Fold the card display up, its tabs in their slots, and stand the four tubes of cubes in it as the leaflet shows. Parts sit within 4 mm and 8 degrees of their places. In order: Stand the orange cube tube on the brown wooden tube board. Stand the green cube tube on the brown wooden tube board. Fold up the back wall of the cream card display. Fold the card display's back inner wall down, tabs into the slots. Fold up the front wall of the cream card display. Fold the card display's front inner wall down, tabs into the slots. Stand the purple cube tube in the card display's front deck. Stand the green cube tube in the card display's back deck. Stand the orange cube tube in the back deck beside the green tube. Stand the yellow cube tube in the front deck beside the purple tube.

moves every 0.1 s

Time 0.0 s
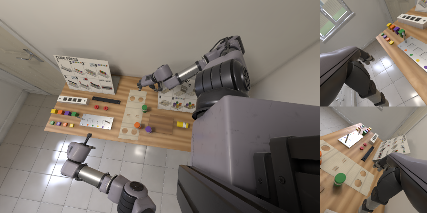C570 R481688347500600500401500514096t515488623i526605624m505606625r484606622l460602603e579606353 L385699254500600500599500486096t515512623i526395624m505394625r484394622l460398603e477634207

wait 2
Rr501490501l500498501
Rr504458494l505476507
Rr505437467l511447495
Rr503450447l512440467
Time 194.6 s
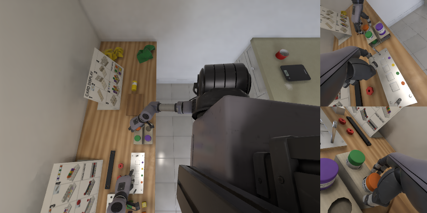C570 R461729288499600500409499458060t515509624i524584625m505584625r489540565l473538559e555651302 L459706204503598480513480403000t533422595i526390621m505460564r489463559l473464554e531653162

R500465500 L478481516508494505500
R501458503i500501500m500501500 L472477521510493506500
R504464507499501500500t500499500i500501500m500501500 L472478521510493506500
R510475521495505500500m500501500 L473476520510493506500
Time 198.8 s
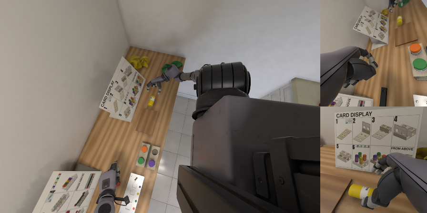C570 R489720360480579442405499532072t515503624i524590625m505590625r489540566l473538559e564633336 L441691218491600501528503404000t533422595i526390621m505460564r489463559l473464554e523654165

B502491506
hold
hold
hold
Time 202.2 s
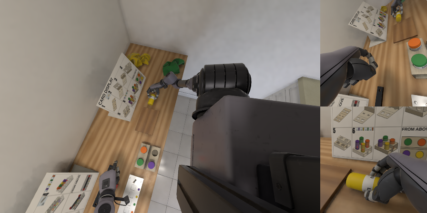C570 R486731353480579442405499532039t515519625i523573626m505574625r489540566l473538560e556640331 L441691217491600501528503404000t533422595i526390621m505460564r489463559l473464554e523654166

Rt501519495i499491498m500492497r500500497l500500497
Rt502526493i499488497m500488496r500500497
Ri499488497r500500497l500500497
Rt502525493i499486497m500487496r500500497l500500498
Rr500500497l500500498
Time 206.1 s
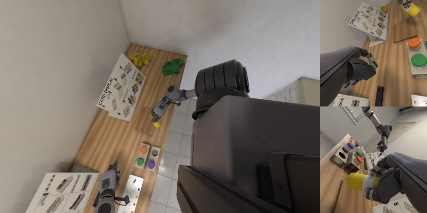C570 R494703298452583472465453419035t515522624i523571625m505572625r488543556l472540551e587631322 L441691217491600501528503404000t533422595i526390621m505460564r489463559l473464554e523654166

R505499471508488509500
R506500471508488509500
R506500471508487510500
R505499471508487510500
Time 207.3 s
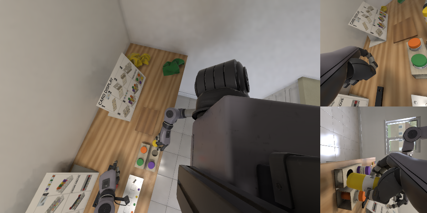C570 R497703257433568469532489406035t515522624i523571625m505572625r488543556l472540551e589638292 L441691217491600501528503404000t533422595i526390621m505460564r489463559l473464554e523654166

R492503467507489508500
R493507474506491506500
R496511484503494503500
R499513493
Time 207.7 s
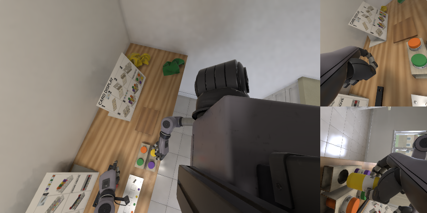C570 R494706245431564466544500410035t515522624i523571625m505572625r488543556l472540551e585641281 L441691217491600501528503404000t533422595i526390621m505460564r489463559l473464554e523654167

R500509499500500500500
hold
hold
hold
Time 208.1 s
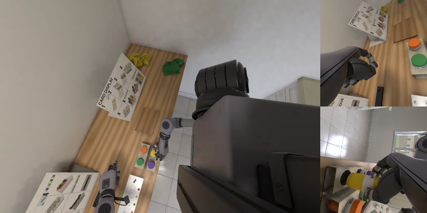C570 R494708245431564466545500410035t515522624i523571625m505572625r488543556l472540551e584641280 L441691217491600501528503404000t533422595i526390621m505460564r489463559l473464554e523654166

R501506501
R502512502499500499500
R502513501
R501510500500500500500
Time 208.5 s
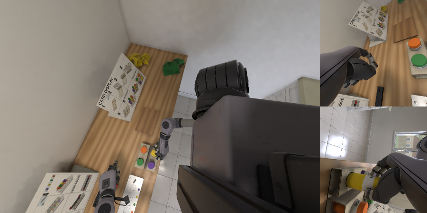C570 R495712245432564465545499411035t515522624i523571625m505572625r488543556l472540551e583642281 L441691217491600501528503404000t533422595i526390621m505460564r489463559l473464554e523654166

R501506499
hold
hold
hold
R499508501
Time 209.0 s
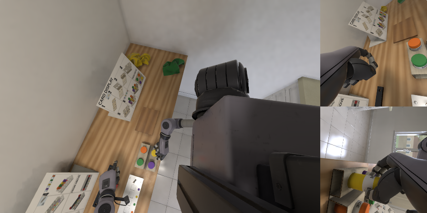C570 R495713245431564466545500410035t515522624i523571625m505572625r488543556l472540551e583642281 L441691217491600501528503404000t533422595i526390621m505460564r489463559l473464554e523654166

R499516501
R499515501
R500509500
R500505500
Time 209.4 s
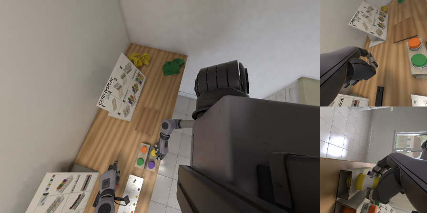C570 R495719245431564465545499411035t515522624i523571625m505572625r488543556l472540551e580644281 L441691217491600501528503404000t533422595i526390621m505460564r489463559l473464554e523654166

hold
hold
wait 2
R500501501t502518496i499491498m500492498
Rt501506499i500497499m500497499
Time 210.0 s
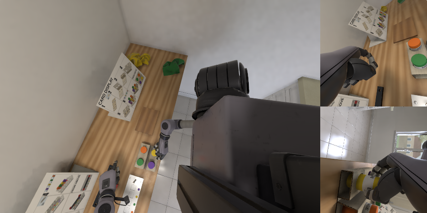C570 R494720246432564465545499410035t515522624i523571625m505572625r488543556l472540551e579644281 L441691217491600501528503404000t533422595i526390621m505460564r489463559l473464554e523654166

Rt500499500i500501500m500501500
hold
hold
Rt500499500i500501500m500501500
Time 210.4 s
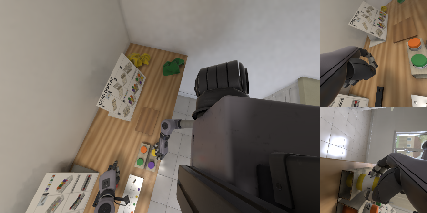C570 R494720246431564466545499410039t515519624i523573625m505574625r488543556l472540551e579644281 L441691217491600501528503404000t533422595i526390621m505460564r489463559l473464554e523654166

Rt500498500i500503500m500503500
Rt500493500i501507500m500507500r500499503l500499502
Rt500491500i501509500m500509500r500499505l500499504
Rt500492500i501508500m500507500r500499505l500499504
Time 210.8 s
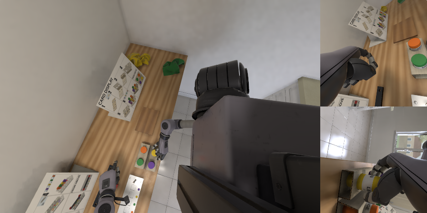C570 R494720246431564466545500410052t515513624i523580625m505581625r488542558l472539553e579644281 L441691217491600501528503404000t533422595i526390621m505460564r489463559l473464554e523654166

Rr500499505l500499505
Rr500499505l500499504
R501498500r500499504l500499503
R509490505t500499500i500501500m500501500l500499502
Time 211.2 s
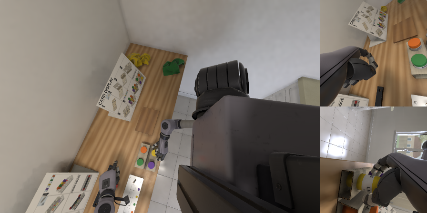C570 R495720246431564466545500410060t515509624i524584625m505584625r489541565l473538558e580644281 L441691217491600501528503404000t533422595i526390621m505460564r489463559l473464554e523654166

R519482511t500499500r500499501
R525475516t500499500i500501500m500502500
R526470517t500499500i500501500
R525466518t500498500i500502500
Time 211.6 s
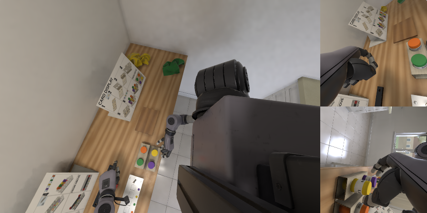C570 R504709252432564466545500410062t515508624i524585625m505586625r489540566l473537559e591637287 L441691217492600501528503404000t533422595i526390621m505460564r489463559l473464554e523654166

R525463519m500501500
R525462520m500501500
R523464519
R514479511
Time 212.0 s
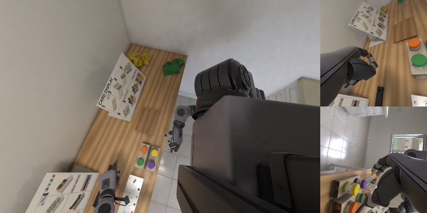C570 R515693260432565466545500411065t515507624i524587625m505587625r489540566l473537559e603624302 L441691217492600501528503404000t533422595i526390621m505460564r489463559l473464554e523654166

R504493503
hold
hold
hold
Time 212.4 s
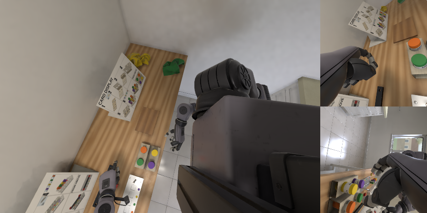C570 R516691261432564466545500410065t515507624i524587625m505587625r489540566l473537559e605622304 L441691217491600501528503404000t533422595i526390621m505460564r489463559l473464554e523654166

hold
hold
hold
hold
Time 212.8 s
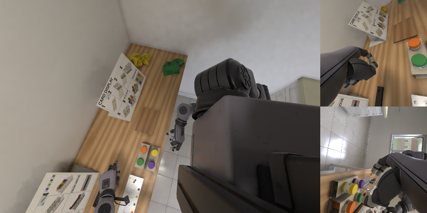C570 R516691261431564466545500410065t515507624i524587625m505587625r489540566l473537559e605622304 L441691217491600501528503404000t533422595i526390621m505460564r489463559l473464554e523654166

hold
hold
hold
hold
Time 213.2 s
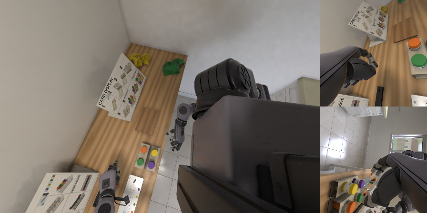C570 R516691261431564466545500410065t515507624i524587625m505587625r489540566l473537559e605622304 L441691217491600501528503404000t533422595i526390621m505460564r489463559l473464554e523654166

done
